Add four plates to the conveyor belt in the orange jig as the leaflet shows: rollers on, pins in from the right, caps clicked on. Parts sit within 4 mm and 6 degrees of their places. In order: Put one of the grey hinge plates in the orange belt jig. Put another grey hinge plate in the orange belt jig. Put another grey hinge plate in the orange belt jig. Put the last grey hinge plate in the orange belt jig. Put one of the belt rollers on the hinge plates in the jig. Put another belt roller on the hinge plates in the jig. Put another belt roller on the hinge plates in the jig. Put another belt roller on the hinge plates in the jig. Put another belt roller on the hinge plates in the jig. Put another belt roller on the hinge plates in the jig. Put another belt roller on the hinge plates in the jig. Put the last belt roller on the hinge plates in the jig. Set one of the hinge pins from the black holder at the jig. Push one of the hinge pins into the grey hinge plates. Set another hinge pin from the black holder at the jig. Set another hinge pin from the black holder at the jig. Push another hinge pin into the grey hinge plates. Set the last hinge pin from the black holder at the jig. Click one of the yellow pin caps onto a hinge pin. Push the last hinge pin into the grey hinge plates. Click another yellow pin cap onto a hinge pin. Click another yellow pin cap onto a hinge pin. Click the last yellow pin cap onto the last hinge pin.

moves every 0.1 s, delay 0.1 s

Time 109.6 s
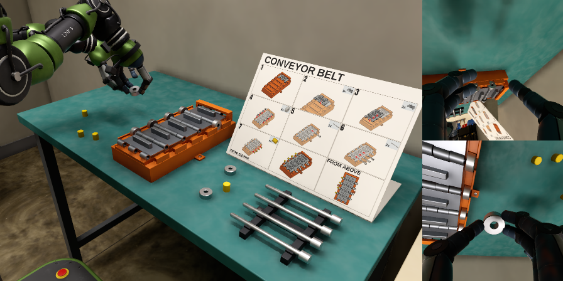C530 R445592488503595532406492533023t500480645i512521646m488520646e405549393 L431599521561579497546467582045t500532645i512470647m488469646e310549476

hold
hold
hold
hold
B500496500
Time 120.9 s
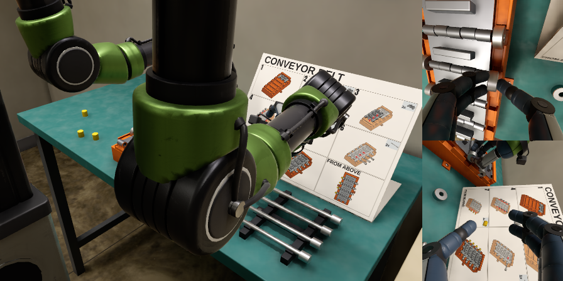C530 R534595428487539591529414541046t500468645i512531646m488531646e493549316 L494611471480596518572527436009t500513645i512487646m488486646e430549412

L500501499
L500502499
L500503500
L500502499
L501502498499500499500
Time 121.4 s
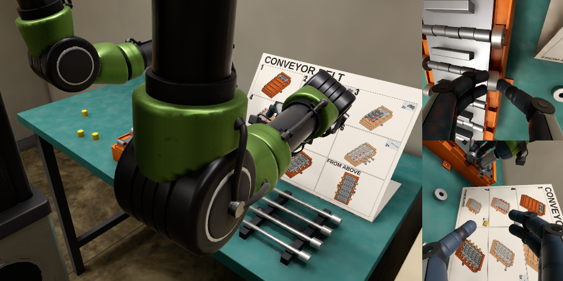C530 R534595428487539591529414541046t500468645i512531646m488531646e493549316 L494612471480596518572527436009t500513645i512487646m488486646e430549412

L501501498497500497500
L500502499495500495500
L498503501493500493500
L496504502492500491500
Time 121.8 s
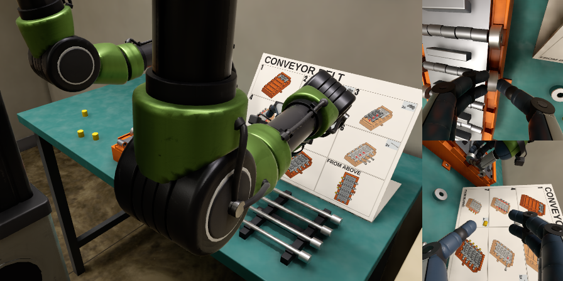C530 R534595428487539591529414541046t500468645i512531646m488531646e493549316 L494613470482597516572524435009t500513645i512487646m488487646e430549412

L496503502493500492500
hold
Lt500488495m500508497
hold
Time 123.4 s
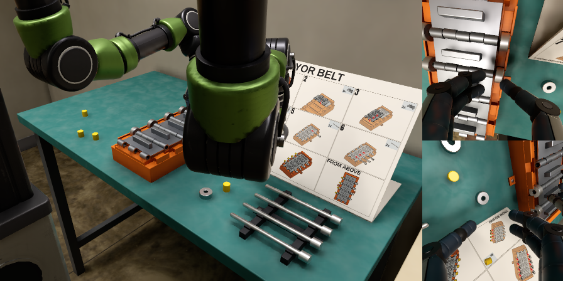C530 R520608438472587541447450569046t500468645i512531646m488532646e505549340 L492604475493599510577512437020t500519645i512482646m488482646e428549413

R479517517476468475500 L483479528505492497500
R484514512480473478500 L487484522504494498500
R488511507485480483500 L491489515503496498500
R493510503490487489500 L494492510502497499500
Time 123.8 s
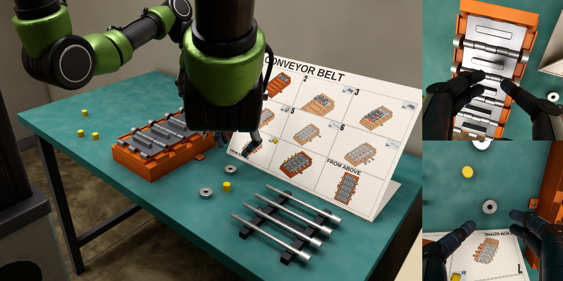C530 R514615443489599510416485553047t500467645i512532646m488532646e503545359 L486597484496599515582512444021t500520645i512481646m488481646e427549414

R496509501495493494500 L496494506502498499500
R498509499 L497496504
R499508499 L498497502
R500506499
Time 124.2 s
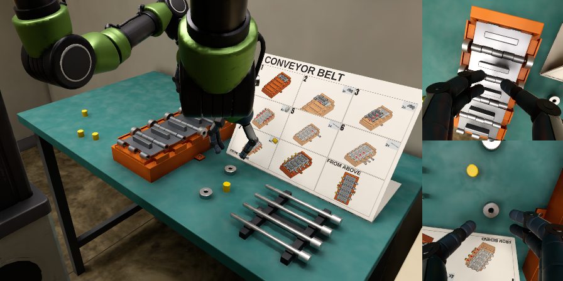C530 R512618444496600502411495546047t500467645i512532646m488532646e500542365 L485596487497599516583512446022t500520645i512481646m488481646e427549414

R500504499
R500502499500500500500
hold
hold
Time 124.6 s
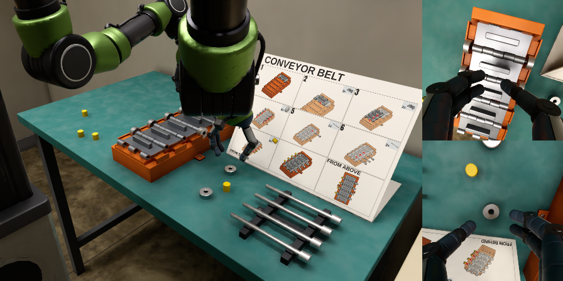C530 R512619444496600502411495546047t500467645i512532646m488532646e500542366 L485596487497599516583512446022t500520645i512481646m488481646e427549414

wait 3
R500499498
L501498498
hold
hold
L500499498
hold
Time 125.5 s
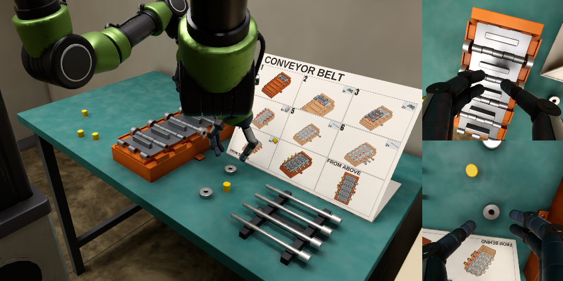C530 R512619444496600502411495546047t500467645i512532646m488532646e500542366 L485595487496599516583512446022t500520645i512481646m488481646e427549414

hold
R500506498
R500512498
R500519497
R500523498
R500521498
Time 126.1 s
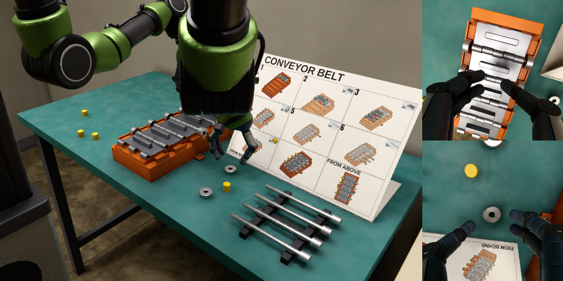C530 R512623443496600502411495546047t500467645i512532646m488532646e500542367 L485595487497599516583512446022t500520645i512481646m488481646e427549414

R500517499
R500512498
R499508498t500504500i500496500m500496500
R499505498t500511500i500488500m500488500
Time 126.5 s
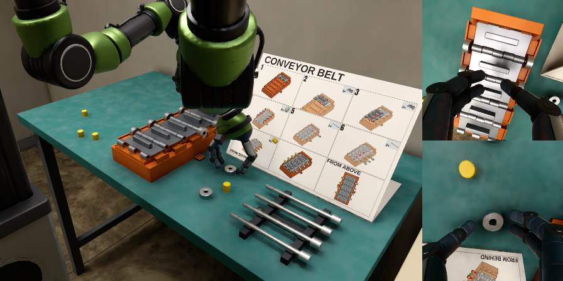C530 R512629443496600502411495546047t500467645i512532646m488532646e500541369 L485595487496599516583512446022t500520645i512481646m488481646e427549414

R500503498t500511500
R500502498t500502500i500499500m500499500
Rt500504499i500497499m500497499
R500500499t500508497i500494498m500493498
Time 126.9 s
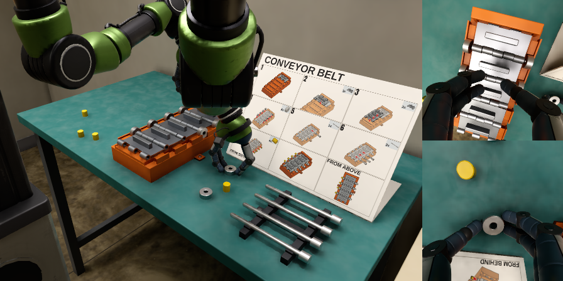C530 R512631443496600502411495546029t500477645i512522646m488522647e500540369 L485595487497599516583512446022t500520645i512481646m488481646e427549414

Rt500514496i500488497m500488497
hold
Rm500490497
hold
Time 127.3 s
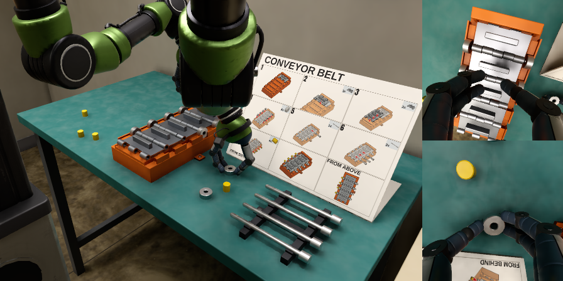C530 R512631443496600502411495546024t500479644i512520645m488521646e500540370 L485596487496599516583512446022t500520645i512481646m488481646e427549414

hold
R499492499
R499485498501499501500
R500477498505496503500
R501473496510491505500 L501499497
R502472491520483509500 L504499491497501499500
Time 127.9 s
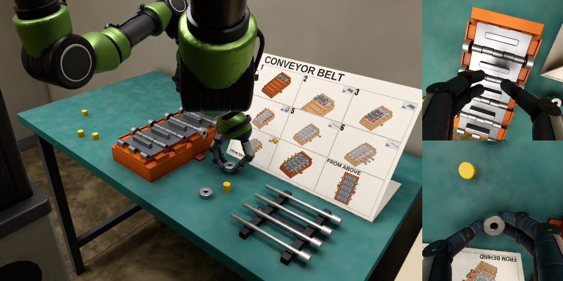C530 R512627443495600504411494545024t500480644i512520646m488521646e500542367 L485596487497599516583512446022t500520645i512481646m488481646e427549414

R503472487528475513500 L509498481493504497500
R503472483535470515500 L517498465485508494500
R502470481539468515500 L526497450478513492500t500501500i500499500m500498500
R501470481540470513500 L533497438472516490500
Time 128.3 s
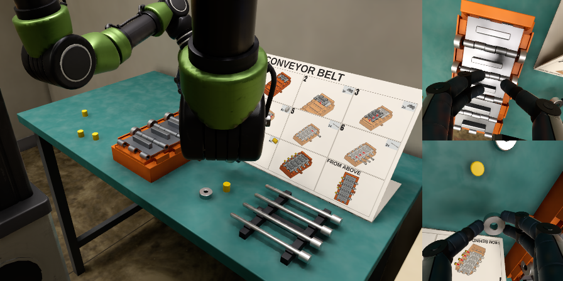C530 R512619441478594526405473518024t500480644i512520646m488521646e502549343 L488595482500600510582506443022t500520645i512481646m488481646e427549414

R501471483538473511500 L536496430468518489500t500502500i500498500
R500476487533479508500 L537496427467519488500
R500481491527485505500 L534497428467518488500t500502500i500498500m500498500
R500487493520490503500 L528502438470516489500
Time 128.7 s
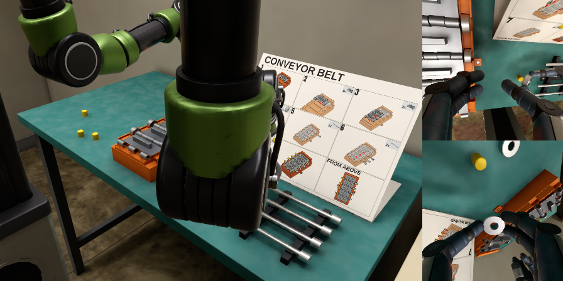C530 R511609436454573550411462474024t500480644i512520646m488521646e499550321 L499595460509597476569477431025t500522645i512480647m488480646e430548416

R501490494514493502500 L520506452476513491500
R501493495510496501500 L513511467484508494500
R500496496507497501500 L507513478
R499497497 L504512486
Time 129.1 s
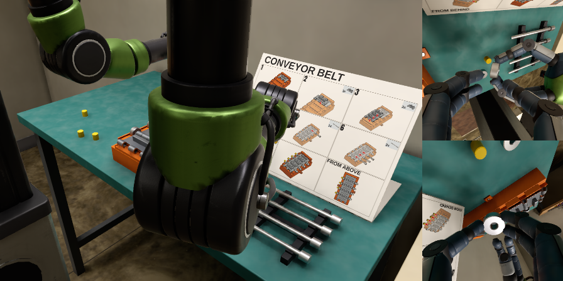C530 R512605434447562558416466459024t500480644i512520646m488521646e496550315 L507596442513585449554451432028t500523645i512478647m488478646e434547418

R498498498503499501500 L501510491
L500507495
L500505497
hold
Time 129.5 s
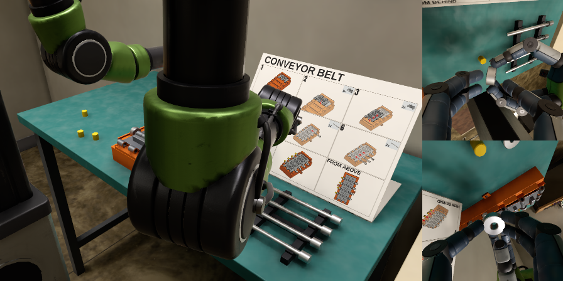C530 R511604434445559560417467456024t500480644i512520646m488521646e496549314 L508600439513583446553448433028t500523645i512478647m488478646e434548418

hold
hold
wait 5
L500503498
L500506496t500496500i500504500m500503500
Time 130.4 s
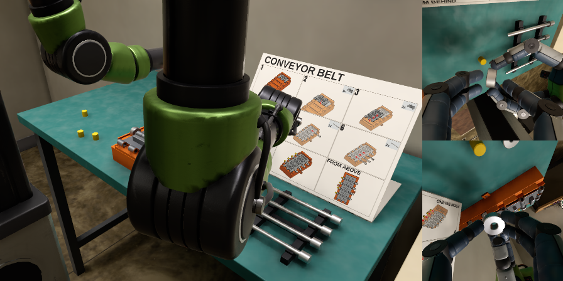C530 R511604434445558560417467456024t500480644i512520646m488521646e496549314 L508601438513583446553448433028t500523645i512478647m488478646e434548418

L500507496t500490500i500510500m500511500
L500505497t500497499i500503499m500502499
L500502498t500498500i500502500m500502500
Lt500496500i500504500m500504500
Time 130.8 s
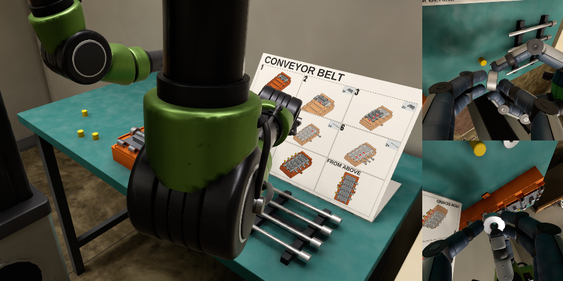C530 R511604434445558560417467456024t500480644i512520646m488521646e496549314 L508603437513583446553448433015t500516645i512484647m488484646e434548417

Lt500497501i500504501m500503501
Lt500496500i500505500m500504500
Lt500499499i500502499m500501499
Lt500494497i500505497m500505498
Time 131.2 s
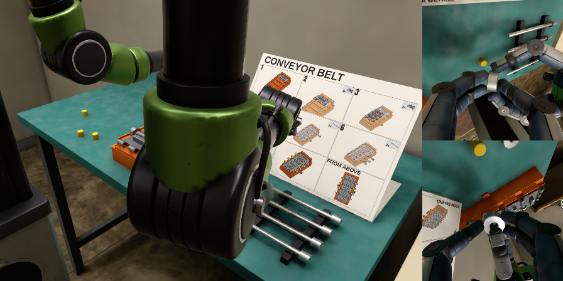C530 R511604434445559560417467456024t500480644i512520646m488521646e496549314 L508603437513583446553448433012t500515646i512486647m488485647e434548417

Lt500489495i500509496m500508497
Lt500487495i500510496m500510497
Rt500505499i500496499m500495499 Lt500488495
R499499499t500501500i500499500m500499500 Li500510496
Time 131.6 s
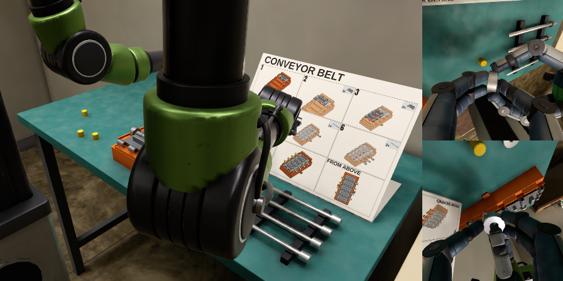C530 R511604434445558560417467456024t500480644i512520646m488521646e496549314 L508603437513583446553448433009t500513644i512487646m488487646e434548417

Rt500499500i500502500m500502500 Lm500509496
R500498498t500497500i500503500m500503500 Li500511496
R502497496t500496500i500504500m500504500 L499496501
R505493493t500492500i500508500m500507500 L499490505
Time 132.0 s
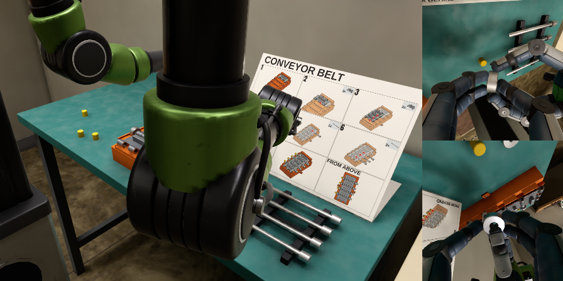C530 R511604434445558560417467456027t500478645i512521646m488522646e496549314 L508603437513583446553448433009t500513644i512487646m488487646e434548417

R507491489499498498500 L493488511506499503500
R508489487498495494500t500494500i500506500m500505500 L484491518516496508500
R502494488496487487500t500497501 L471499525528493514500
R490502489492478479500t500498501 L457506532537490519500
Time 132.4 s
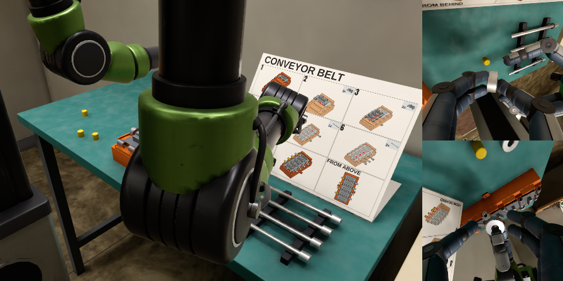C530 R513602431445560558417468455042t500470645i512529646m488529646e494549312 L507600441511587451555454430009t500513644i512487646m488487646e433548417

R479511488489470472500 L450511536541489521500
R472516487488465467500 L449513535540489521500
R470518486487463466500t500499500i500501500m500501500 L456513529536491518500
R469519485487462465500 L466513521529493515500
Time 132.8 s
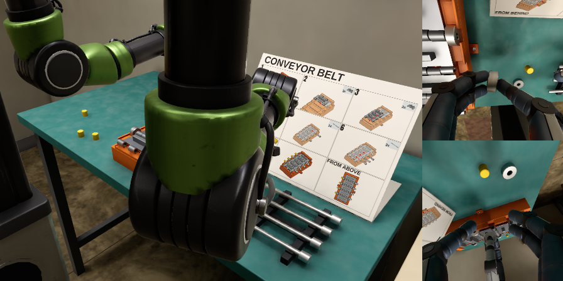C530 R508605427451580536427484434045t500468646i512530646m488530646e496549313 L492604452494599491569498427009t500513644i512487646m488487646e425550407

R470519486487463466500 L478512513521495510500
R472518487488465468500 L489513506512498506500
R477515490490469473500m500501500 L495512502506499503500
R483512493492475478500 L498510500
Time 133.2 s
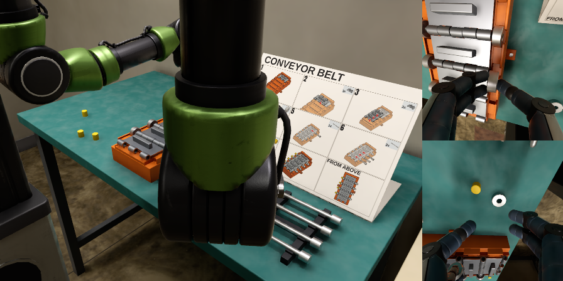C530 R499612422477597506456496410047t500467645i512531646m488531646e500550316 L483608459481597517572525435009t500513644i512487646m488487646e419550401

R490511495494482485500 L499507499
R494511497497489491500 L500505499
R497511497
R499509498
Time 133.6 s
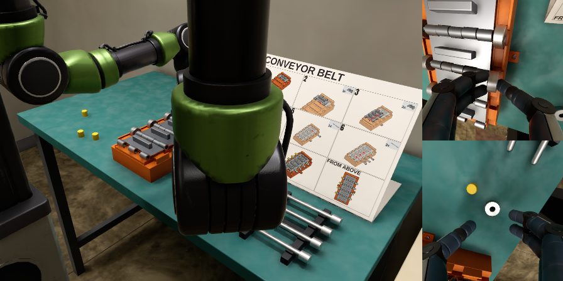C530 R495616420498600496478495403047t500467645i512531646m488532646e502550319 L483611459479596518572528436009t500513644i512487646m488487646e419550401

R499507499 L500500499
R500505499500500500500
hold
hold
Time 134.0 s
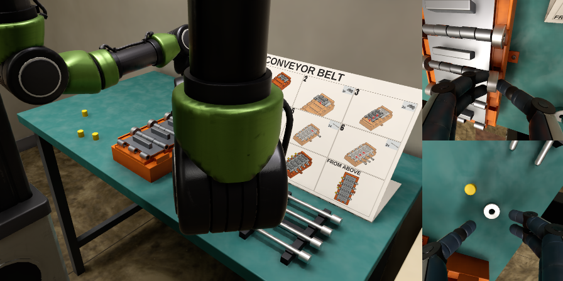C530 R495619419499600495479495402047t500467645i512531646m488532646e502550320 L483611459479596518571528436009t500513644i512487646m488487646e419550401

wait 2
L500500499
L500501499499500499500
L500502499
L500503499499500499500
